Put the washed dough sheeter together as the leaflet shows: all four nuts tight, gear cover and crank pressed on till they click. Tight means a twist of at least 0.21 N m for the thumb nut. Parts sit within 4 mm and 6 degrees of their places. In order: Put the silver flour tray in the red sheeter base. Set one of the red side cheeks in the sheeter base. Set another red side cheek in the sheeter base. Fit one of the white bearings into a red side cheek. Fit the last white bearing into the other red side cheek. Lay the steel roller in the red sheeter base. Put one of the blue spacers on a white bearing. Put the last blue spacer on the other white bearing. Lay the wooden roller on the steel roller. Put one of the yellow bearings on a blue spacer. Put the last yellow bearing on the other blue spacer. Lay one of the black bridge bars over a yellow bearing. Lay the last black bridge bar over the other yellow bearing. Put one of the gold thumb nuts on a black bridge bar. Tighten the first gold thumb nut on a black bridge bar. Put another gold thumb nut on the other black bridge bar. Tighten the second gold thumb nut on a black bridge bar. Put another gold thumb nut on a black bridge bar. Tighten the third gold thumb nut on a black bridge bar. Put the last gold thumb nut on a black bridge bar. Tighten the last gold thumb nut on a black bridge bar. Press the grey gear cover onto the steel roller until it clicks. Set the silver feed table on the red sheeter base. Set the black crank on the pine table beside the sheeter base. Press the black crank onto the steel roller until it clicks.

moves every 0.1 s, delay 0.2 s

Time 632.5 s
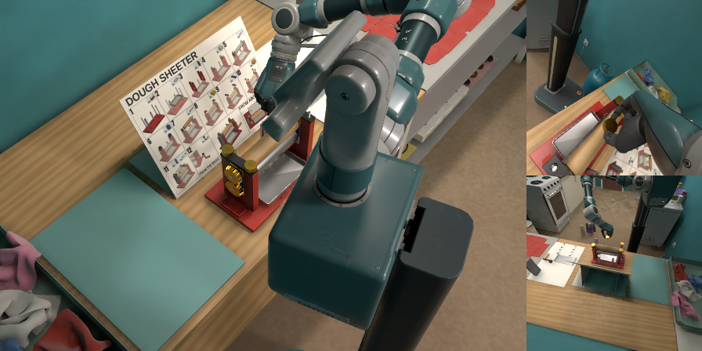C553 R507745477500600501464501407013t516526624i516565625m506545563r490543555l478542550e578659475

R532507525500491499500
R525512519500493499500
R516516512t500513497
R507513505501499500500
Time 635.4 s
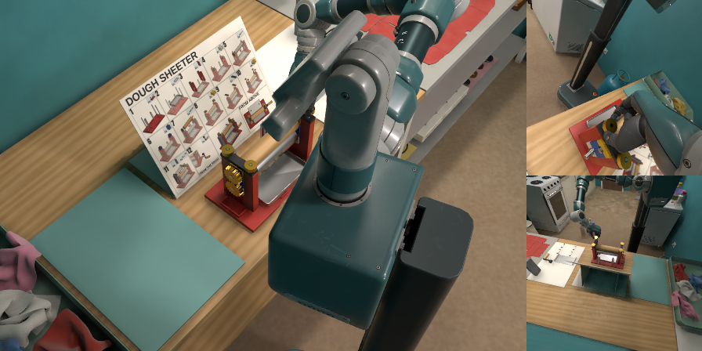C553 R526754493501600500482500402013t516526624i516565625m506545563r490543555l478542550e577661476

hold
R500500498
R501500498
hold
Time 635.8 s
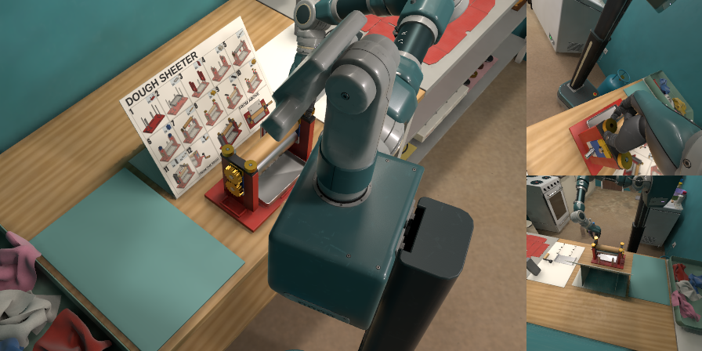C553 R525755493501600500482500402013t516526624i516565625m506545563r490543555l478542550e577662476

R501500498
R501501499
hold
R500500499
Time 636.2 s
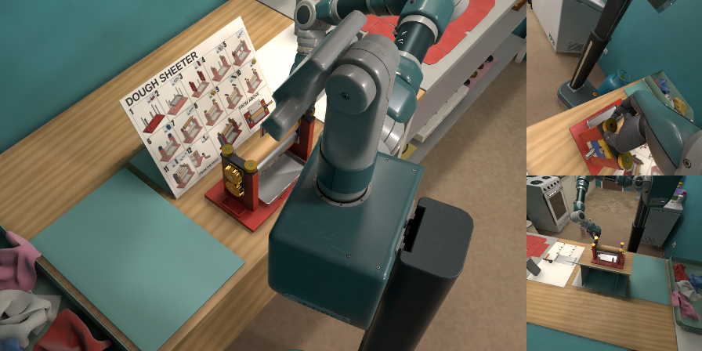C553 R526755493501600500482500402013t516526624i516564625m506545563r490543555l478542550e577661476

R499500498
hold
R500500498
hold
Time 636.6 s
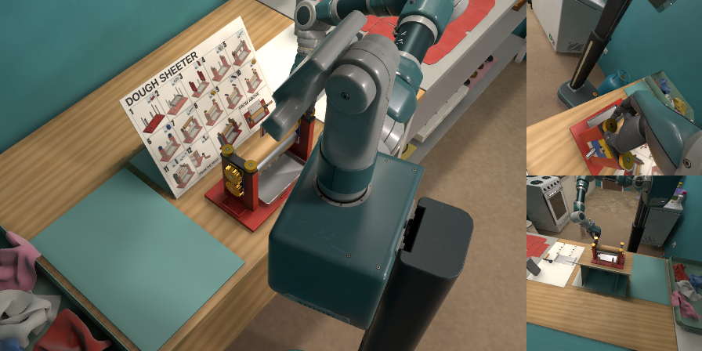C553 R526756493501600500482500402013t516526624i516565625m506545563r490543555l478542550e577662476

R500500499
hold
hold
hold
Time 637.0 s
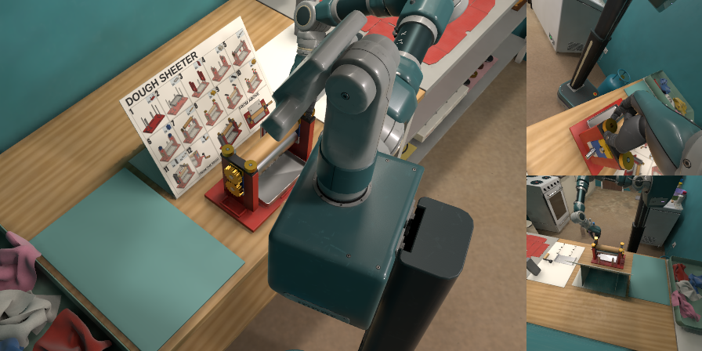C553 R526756493501600500482500402013t516526624i516565625m506545563r490543555l478542550e577662476

R500500498
R500501498
R500502498t500514496i501488497
R501502498
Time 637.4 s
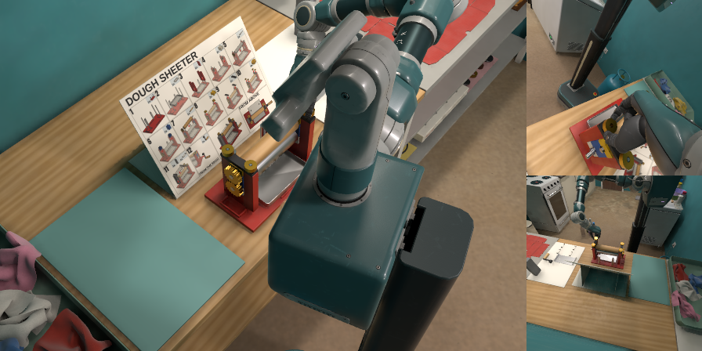C553 R526756493501600500482500402013t516526624i516564625m506545563r490543555l478542550e577662476

hold
R499501498
R499502498
R500499498
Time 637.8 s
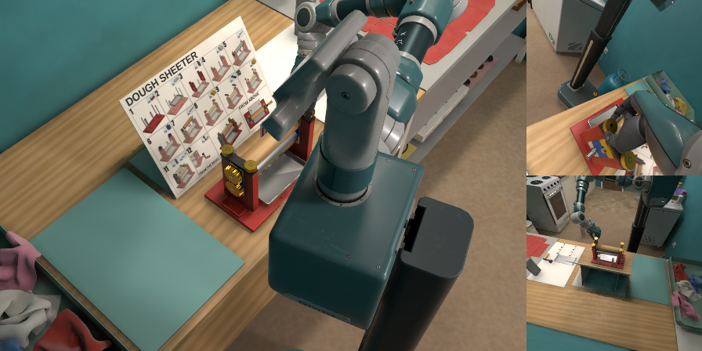C553 R526757493501600500482500402013t515526624i515564625m506545562r490543555l478542550e577662477

hold
hold
hold
hold
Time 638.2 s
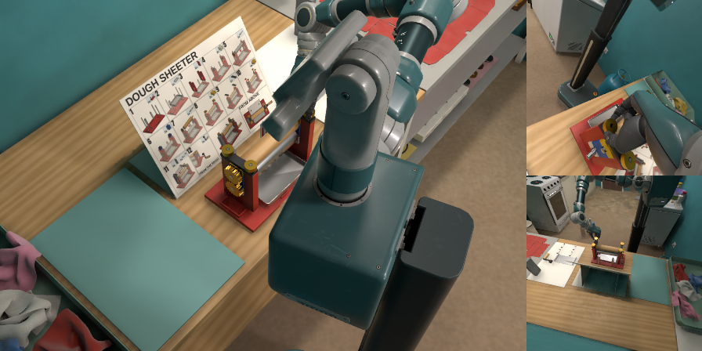C553 R526757493501600500482500402013t515526624i515564625m506545562r490543555l478542550e577662477

hold
R499499498
hold
R499500499
R500501499
R500502499
hold
R500499499
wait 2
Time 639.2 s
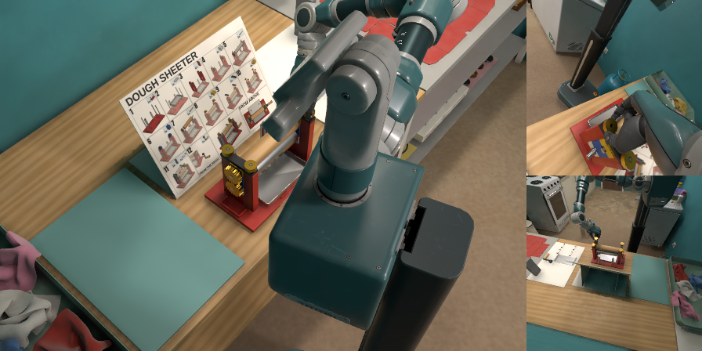C553 R526757493501600500482500402013t515526624i515564625m506545562r490543555l478542550e577663477

R500500498
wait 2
Rt500509498i501491498
Rt500500499i500500499m500500502r500500501l500500501
Rt500495500i500505500r500499502l500499502
Rt497496500i504504500m500500503r500499503
Rt490500500i510501500m500500503l501499502
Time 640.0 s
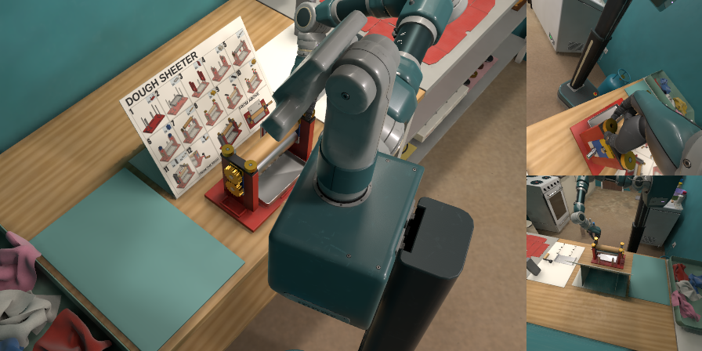C553 R526757493501600500482500402014t515525624i515565625m506544563r490543556l478542551e577662477

Rt485505500i514496500r500500502
Rt485508500i513493500l501500501
Rt493508500i507492500m500500501r500500501l500500501
Rt501509500i499491499r500500501l500500501
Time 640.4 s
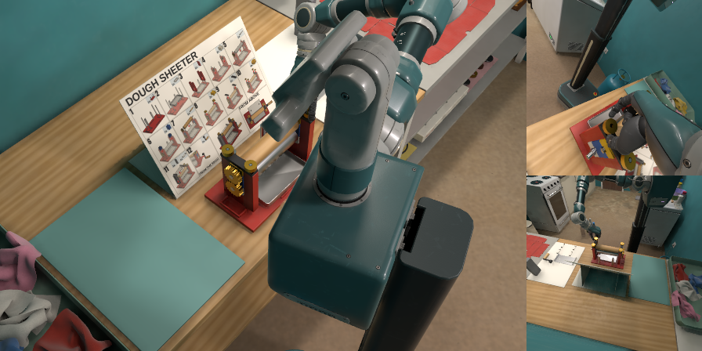C553 R526757493501600500482500402017t506524624i525567625m506544566r490542559l478541553e577662477

Rt507510499i494490498m500500501
Rt508510499i494490497m500500501
Rt509506500i495493498r500500501l500500501
hold
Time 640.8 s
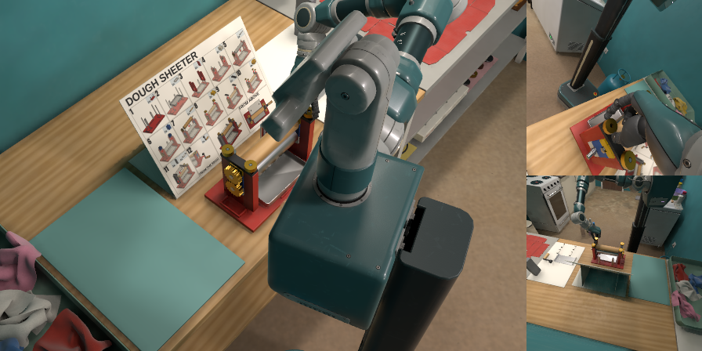C553 R526757493501600500482500402004t500532624i530558625m506544567r490542560l478541554e577662477

Rt510506499i494494497m500500501
Rt511506498i493494497
Rt512506498i492494497
Rt513507498i493493497
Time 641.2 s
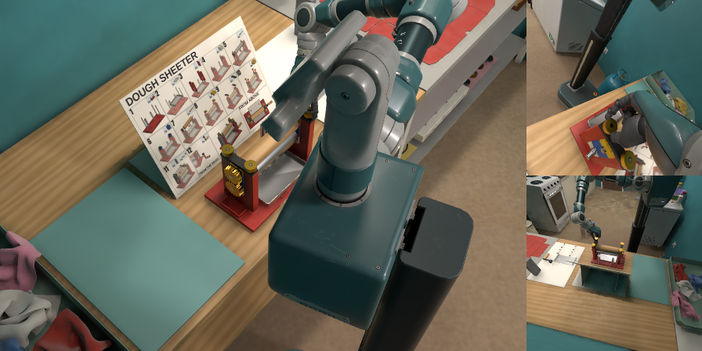C553 R526757493501600500482500402006t501531624i528559626m506544568r490542561l478541555e577662477

Rt512509498i494492497
Rt511510497i496491497
hold
Rt503499500i498502500
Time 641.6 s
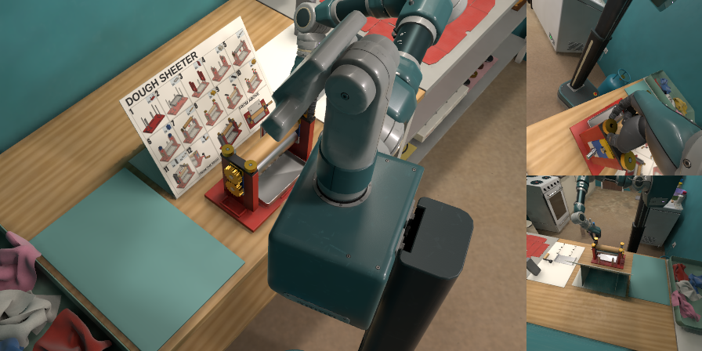C553 R526757493501600500482500402013t508526624i520564626m506544569r490542561l478541555e577663477

Rt502496500i499505500
Rt500497500i502504500
Rt494499500i507501500
Rt487503500i513497500
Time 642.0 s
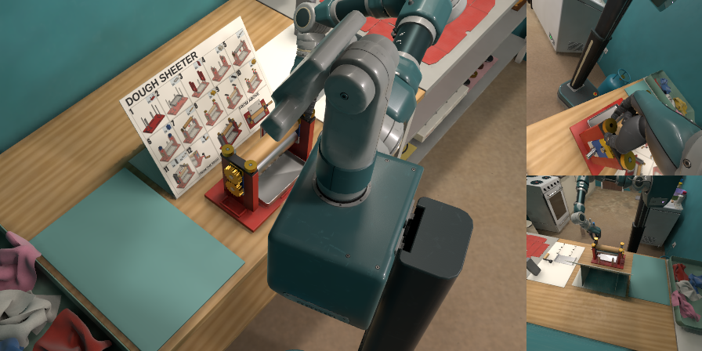C553 R526757493501600500482500402017t514523624i515567625m506544569r490542561l478541555e577663477

Rt485507500i514493500
Rt490508500i510492500
Rt498509499i502492499
Rt505510499i496490498
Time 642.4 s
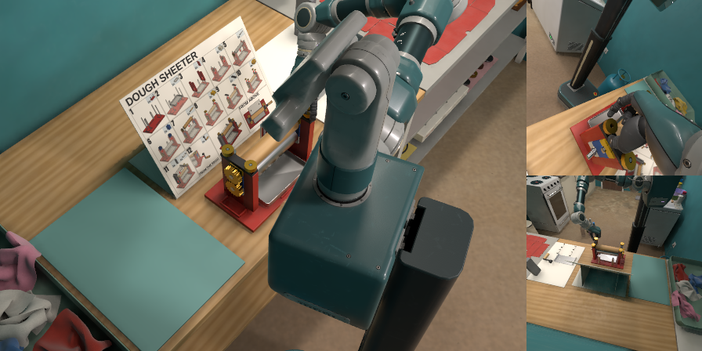C553 R526757493501600500482500402015t502525624i528565626m506544569r490542561l478541555e577662477

Rt508511499i493490497
Rt509507500i495493498
Rt509506500i495494498
Rt510506499i495494497
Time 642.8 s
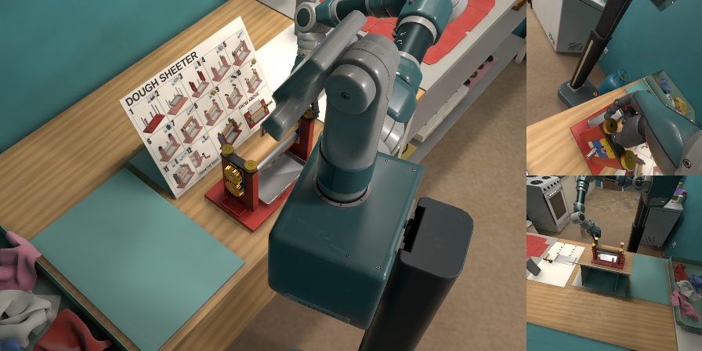C553 R526757493501600500482500402004t500532624i530558625m506544569r490542561l478541555e577663477

Rt510506498i493494497
Rt511507498i493494497
Rt511507498i493493497
Rt511508497i494492497
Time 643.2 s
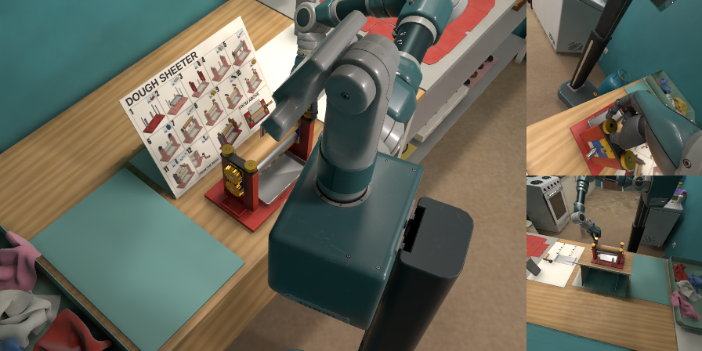C553 R526757493501600500482500402008t504530624i527561625m506544569r490542561l478541555e577663477

Rt510509497i495492497
Rt508510497
Rt503499500i497502500
Rt501496500i498504500
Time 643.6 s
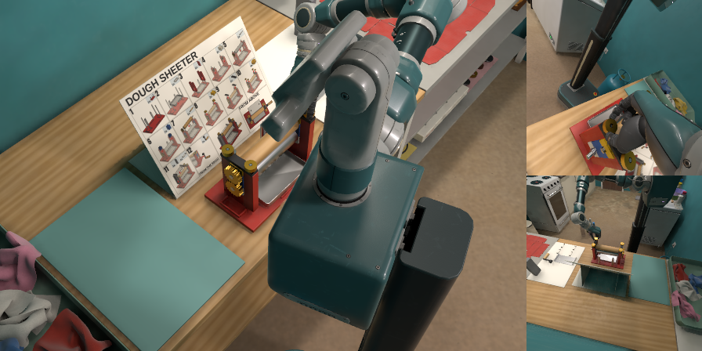C553 R526757493501600500482500402013t512526624i518564625m506544569r490542561l478541555e577663477

Rt500496500i499505500
Rt496498500i505503500
Rt489501500i511499500
Rt485506500i515494500
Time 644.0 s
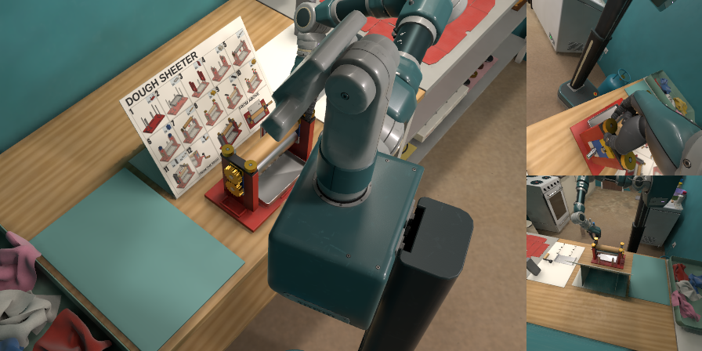C553 R526757493501600500482500402018t515523624i515568625m506544569r490542561l478541555e577663477

Rt486508500i512492500
Rt495508500i505492500
Rt503509500i498491499
Rt508510499i494490497
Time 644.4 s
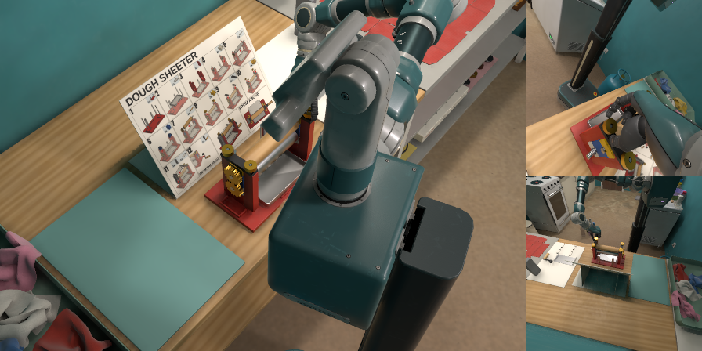C553 R526757493501600500482500402012t499527624i531564626m506544569r490542561l478541555e577662477

Rt509507500i494493498
hold
Rt509505499i495494498
Rt510505498i495494497
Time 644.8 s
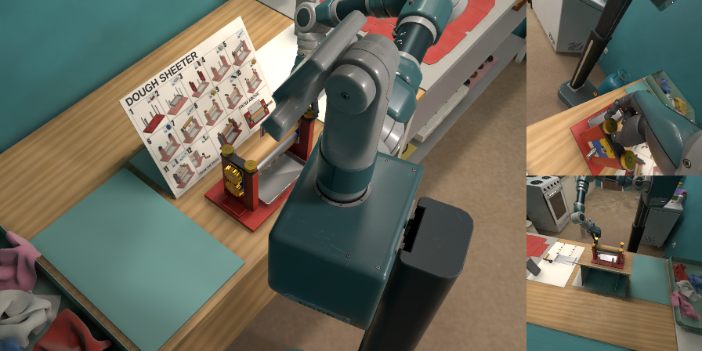C553 R526757493501600500482500402003t500533624i529558625m506544569r490542561l478541555e577662477

Rt511506498i494494497
Rt511507498i493494497
Rt511508498i493494497
Rt510509497i494492497
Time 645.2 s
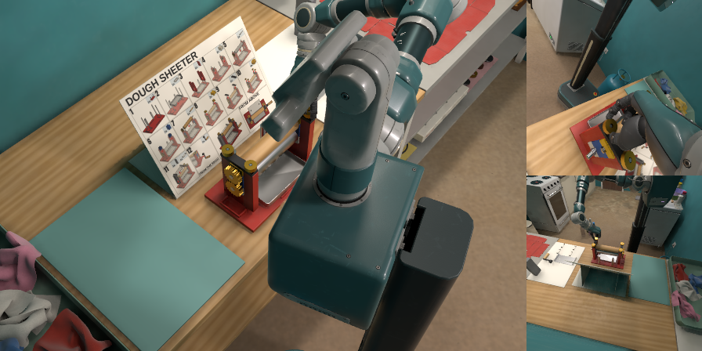C553 R526757493501600500482500402009t505529624i525561625m506544569r490542561l478541555e577663477

Rt509510497i496492497
Rt505500500i497501500
Rt503498500i499503500
Rt501496500i499505500
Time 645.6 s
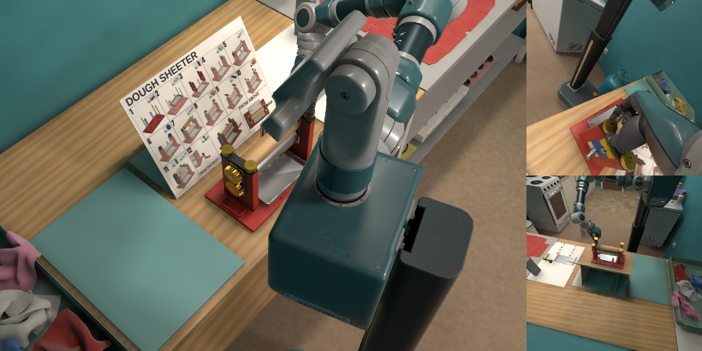C553 R526757493501600500482500402013t513526624i516564625m506544569r490542561l478541555e577663477

Rt498497500i502504500
Rt491499500i508501500
Rt486504500i514496500
Rt485508500i514493500
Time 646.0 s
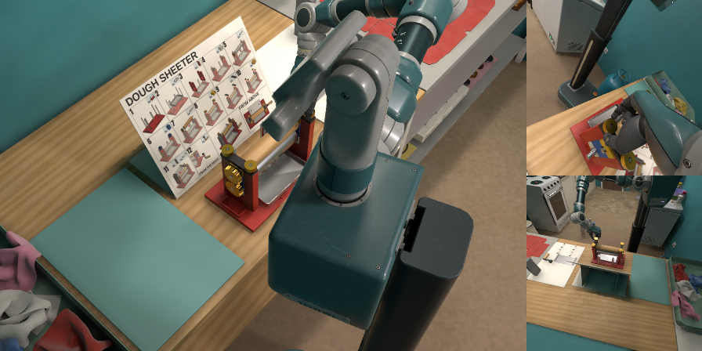C553 R526757493501600500482500402019t515523624i516569625m506544569r490542561l478541555e577662477

Rt491508500i508492500
Rt500509499i501491499
Rt507510499i495490498
Rt508510499i493490497
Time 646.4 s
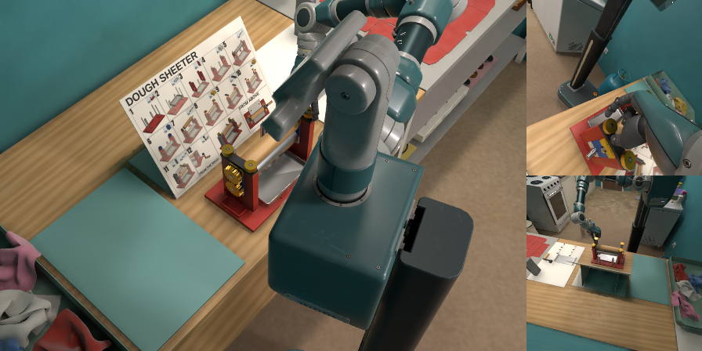C553 R526757493501600500482500402010t498528624i532562626m506544569r490542561l478541555e577662477

Rt509506500i495494498
Ri495494498
Rt510505499i495494498
Rt511505498i494495497
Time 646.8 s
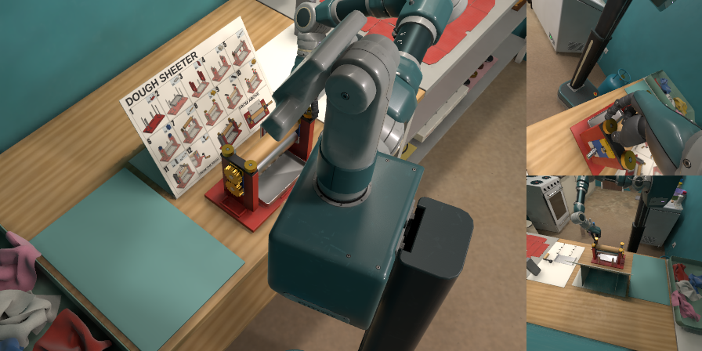C553 R526757493501600500482500402003t500533624i529558625m506544569r490542561l478541555e577662477

Rt512506498i494494497
Rt512507498i493494497
Rt511508498i494493498
Rt510509497i495492497
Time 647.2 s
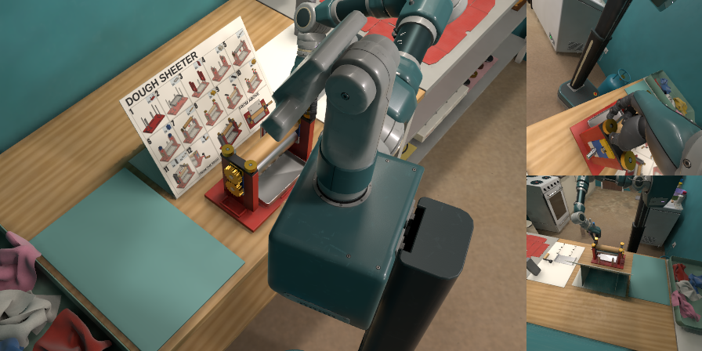C553 R526757493501600500482500402009t504529624i525561625m506544569r490542561l478541555e577663477

Rt509511497i497491497
Rt504499500i498502500
Rt502496500i499505500
Rt500496500
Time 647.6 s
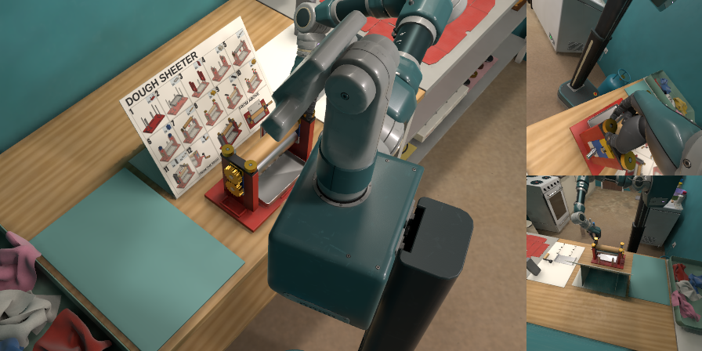C553 R526757493501600500482500402014t513526624i516564625m506544569r490542561l478541555e577663477

Rt494498500i505502500
Rt488502500i512498500
Rt485507500i515494500
Rt488509500i511492500
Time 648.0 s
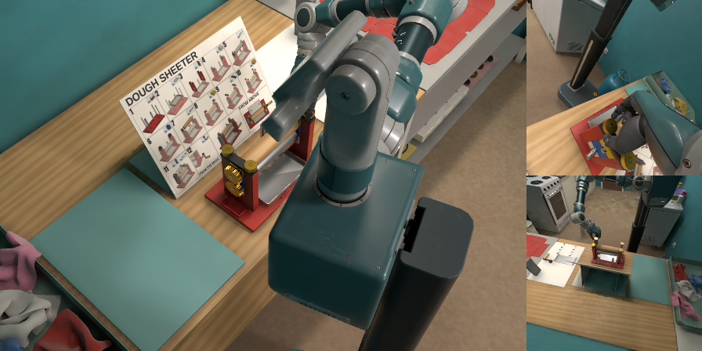C553 R526757493501600500482500402020t514522624i517568625m506544569r490542561l478541555e577662477

Rt496509499i504492499
Rt504510499i497491498
Rt508510499i494490497
R500500498t509506500i494493498
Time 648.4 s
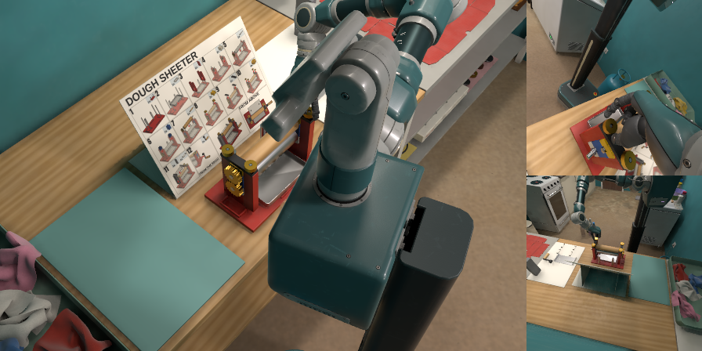C553 R526757493501600500482500402007t498530624i532560625m506544569r490542561l478541555e577662477

hold
Rt509505499i494494498
Rt510506499
Rt512506498i494494497
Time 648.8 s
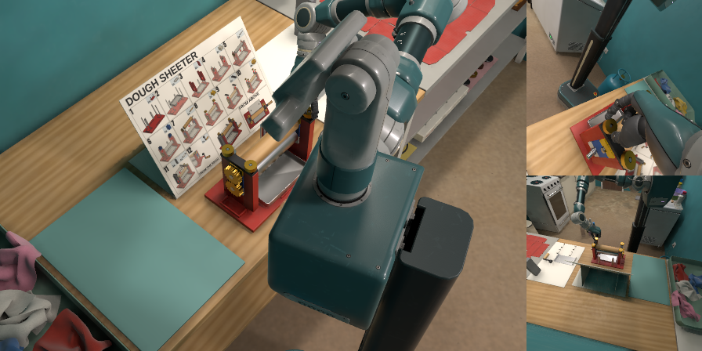C553 R526757493501600500482500402005t501532624i528559625m506544569r490542561l478541555e577662477

Rt512507498i493494497
Rt512508498i493494497
Rt511510497i494492497
Rt510511497
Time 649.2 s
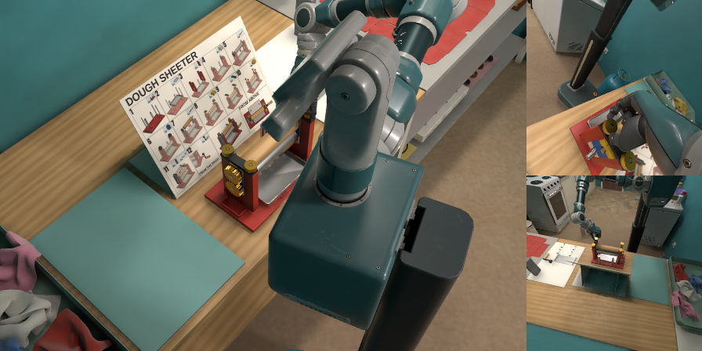C553 R526757493501600500482500402011t506527624i523562625m506544569r490542561l478541555e577663477

Rt505501500i497501500
Rt504498500i499504500
Rt502497500i499505500
Rt498498500i503503500
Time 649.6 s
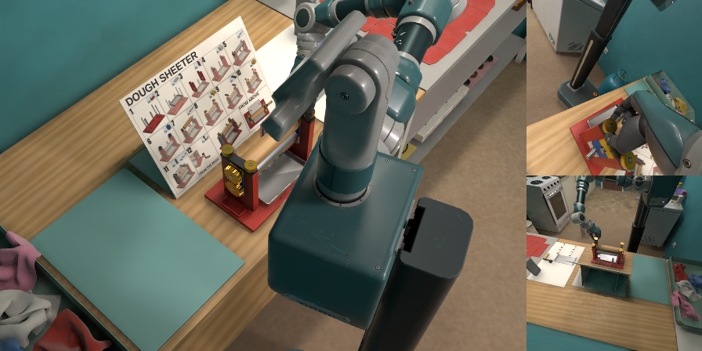C553 R525757493501600500482500402015t513524624i516564625m506544569r490542561l478541555e577663477

Rt490501500i509500500
Rt485505500i514495500
Rt486508500i514493500
Rt493508500i507492500
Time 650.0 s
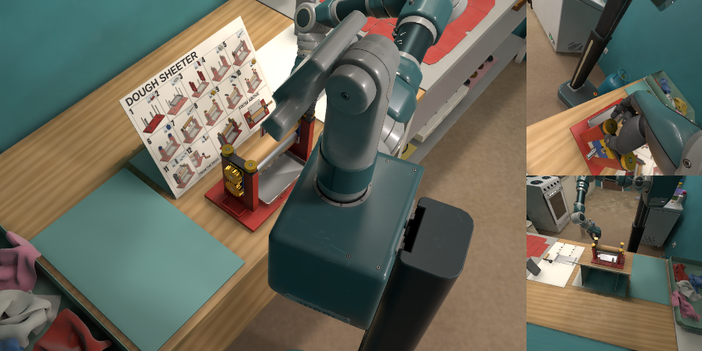C553 R526757493501600500482500402019t511522624i519568625m506544569r490542561l478541555e577663477

Rt501509499i499491499
Rt507511499i494490498
Rt508510498i494490497
Rt509507500i495493498
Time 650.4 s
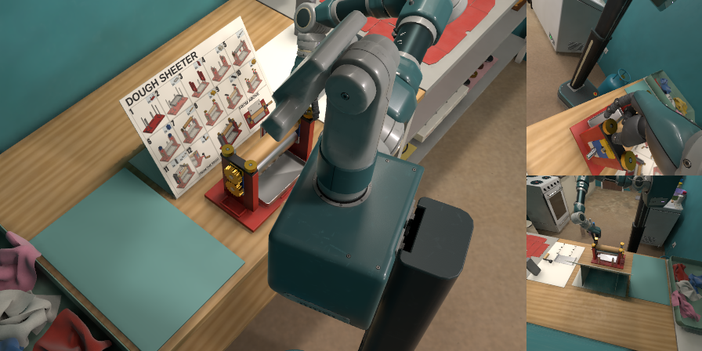C553 R526757493501600500482500402006t498531624i531559625m506544569r490542561l478541555e577663477

Rt510506499
Rt510506499i494494497
Rt511506499i493494497
Rt512507498i493494497
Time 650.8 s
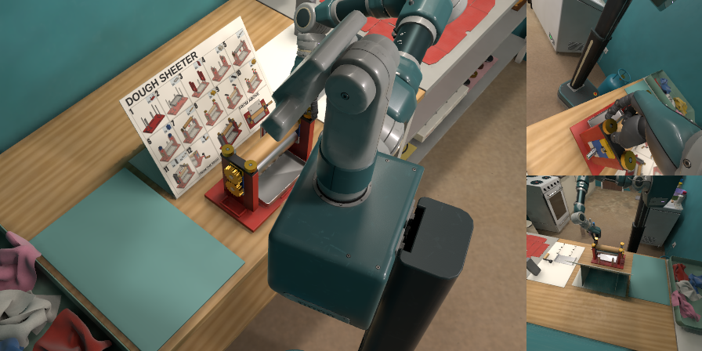C553 R526757493501600500482500402006t501531624i528559626m506544569r490542561l478541555e577663477

Rt512508498i493493497
Rt512509497i494492497
Rt511510497i495491497
hold
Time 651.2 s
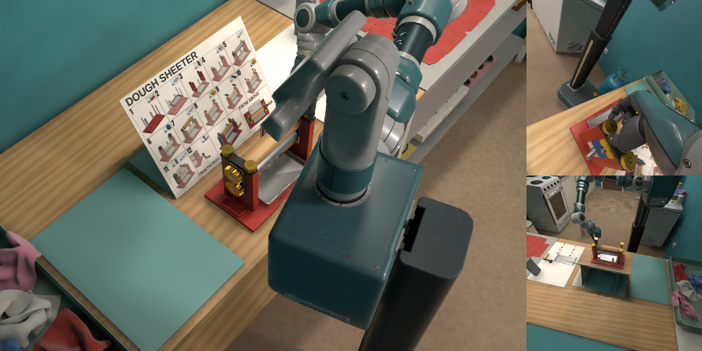C553 R526757493501600500482500402012t507527624i521563626m506544569r490542561l478541555e577663477

Rt504499500i499502500
Rt502496500i500505500
Rt500497500i502504500
Rt494499500i507502500
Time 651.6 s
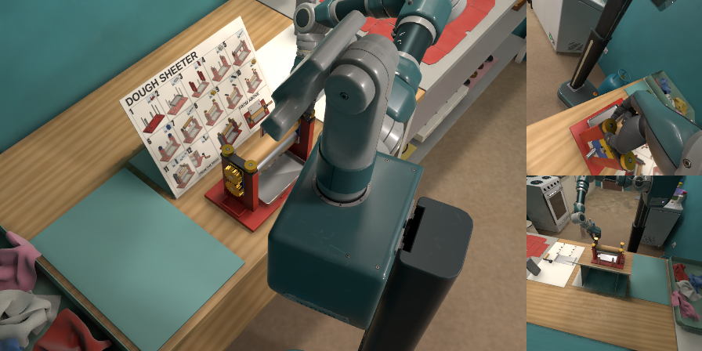C553 R525757493501600500482500402015t514525624i515565625m506544569r490542561l478541555e577663477

Rt487503500i512497500
Rt484507500i514493500
Rt489508500i509492500
Rt498509499i502492499
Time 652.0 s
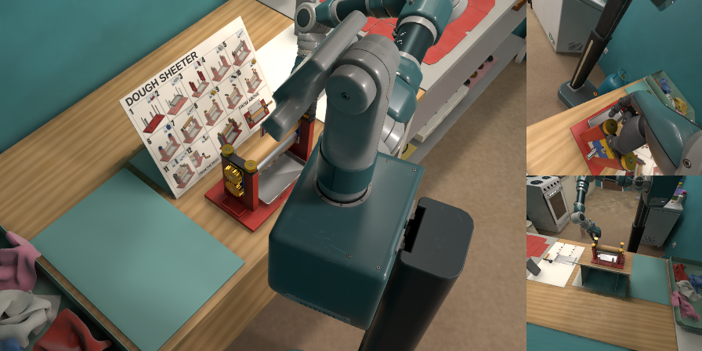C553 R526757493501600500482500402017t505524624i525567626m506544569r490542561l478541555e577663477

Rt505510499i496491498
Rt508510499i494490497
Rt509506500i495493498
Rt509506500i495493498
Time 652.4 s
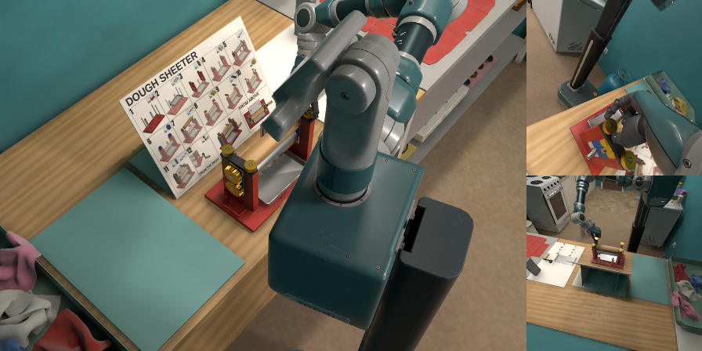C553 R526757493501600500482500402004t499532624i530558625m506544569r490542561l478541555e577663477

Rt510505499i495494497
Rt510506498i494494497
Rt511506498i493494497
Rt511507498i493493497
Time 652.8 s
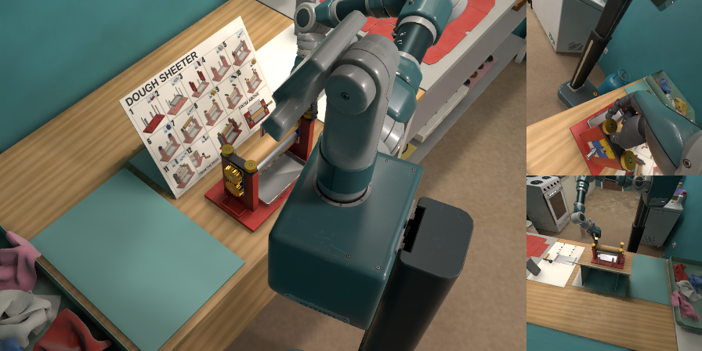C553 R526757493501600500482500402007t503530624i527560625m506544569r490542561l478541555e577663477

Rt511508498i494492497
Rt510509497i495492497
Rt509510497
Rt504500500i497502500
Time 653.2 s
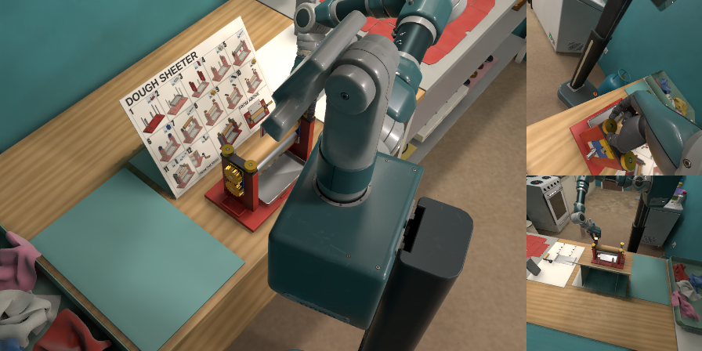C553 R526757493501600500482500402013t511526624i519563625m506544569r490542561l478541555e577663477

Rt502497500i499505500
Rt501496500i500505500
Rt496498500i504503500
Rt489501500i510499500
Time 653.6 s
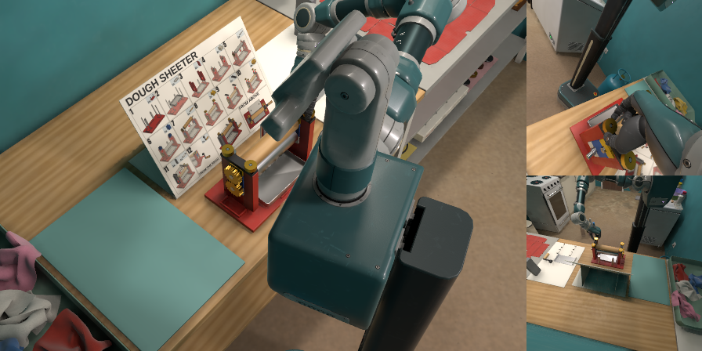C553 R526757493501600500482500402017t515524624i515567625m506544569r490542561l478541555e577663477

Rt484506500i514494500
Rt487508500i513492500
Rt495508500i506492500
Rt503509500i498491499
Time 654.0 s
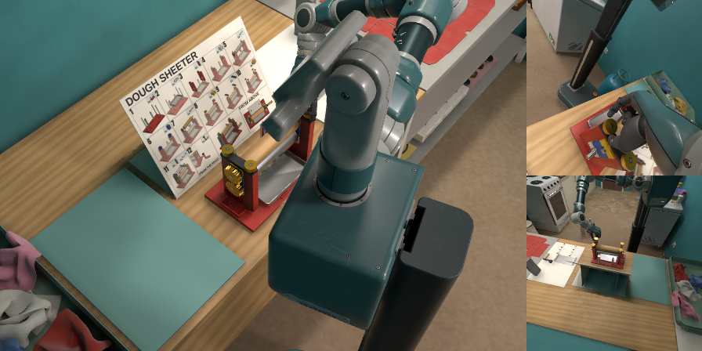C553 R526757493501600500482500402014t502525624i528565625m506544569r490542561l478541555e577663477

Rt507510499i493490498
Rt509507500
hold
Rt509505499i495494497
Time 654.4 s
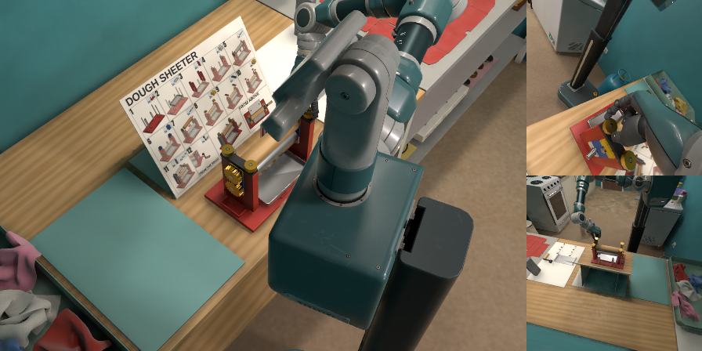C553 R526757493501600500482500402003t500533624i529558625m506544569r490542561l478541555e577663477

Rt510506498i495494497
Rt511506498i494495497
Rt511507498i493494497
Rt511508498i493494497
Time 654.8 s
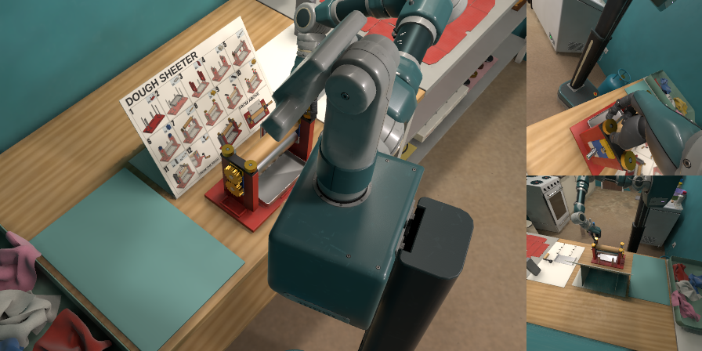C553 R526757493501600500482500402008t504530624i526560625m506544569r490542561l478541555e577663477

Rt510509497i494493497
Rt509510497
Rt505500499i497501500
Rt503498500i498503500
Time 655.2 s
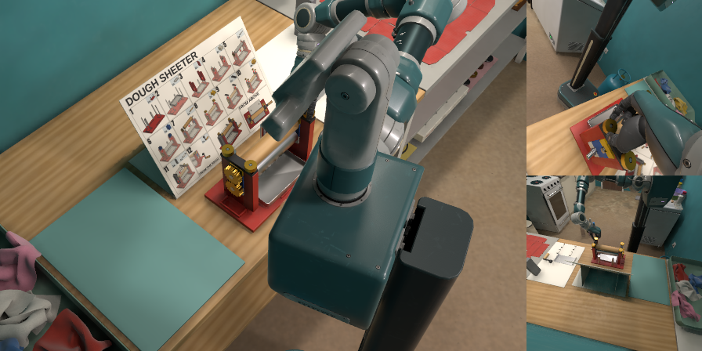C553 R526757493501600500482500402013t512526624i517564625m506544569r490542561l478541555e577663477

Rt502496500i499505500
Rt498497500i502504500
Rt492500500i508501500
R500500499t486504500i514496500
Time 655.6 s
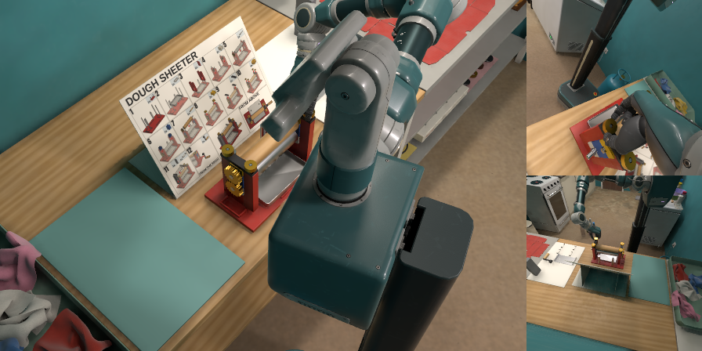C553 R526757493501600500482500402018t515523624i515568625m506544569r490542561l478541555e577663477

Rt485508500i514493500
Rt491508500i508492500
Rt499509499i500492499
Rt506510499i495490498
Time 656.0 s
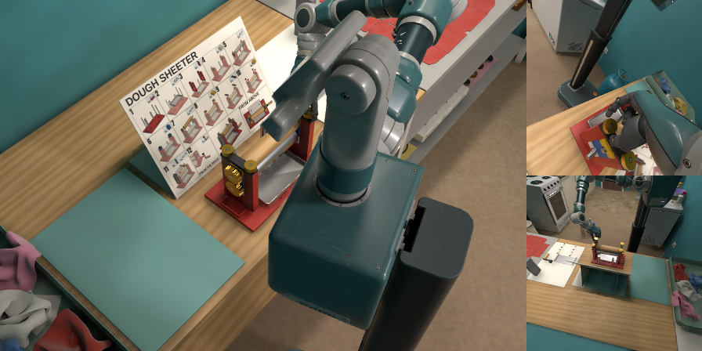C553 R526757493501600500482500402012t499527624i531563625m506544569r490542561l478541555e577663477

Rt508510499i494490497
Rt508506500i495493498
Rt509505500i495494498
Rt510505499i495494498
